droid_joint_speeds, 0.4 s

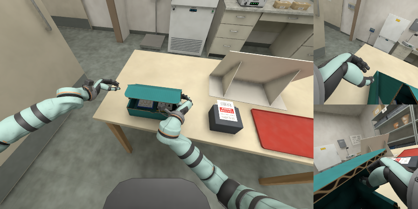R joints 21 6 -39 111 -34 -101 164, 511 -111 904, 93 11 -34, 19 -96 20, 0, tips 15 33 104, 19 45 105, 4 43 103. L joints 36 65 -37 113 44 -35 124, 560 190 925, 30 -84 -45, -91 -39 13, 22, tips 13 -23 104, 18 -56 105, 4 -58 105. Torso joints 219. Base. Head 0 45. Camera 152 1 1333, 59 0 -81, 0 -100 0

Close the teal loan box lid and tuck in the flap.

[0.00, 0.00, 0.00, 0.00, 0.00, 0.00, 0.00, 1.00, -0.003, 0.000, 0.000, 0.000, 0.000, 0.000, -0.002, 0.000, 0.002, 1.08, -0.09, -0.96, -0.88, 2.33, 0.24, -1.84, 0.86, 0.000, -0.005, 0.000, 0.000, 0.008, 0.000, 0.000, 0.002, 0.000, 0.000, 0.000, 0.000, 0.000, 0.00, 0.00]
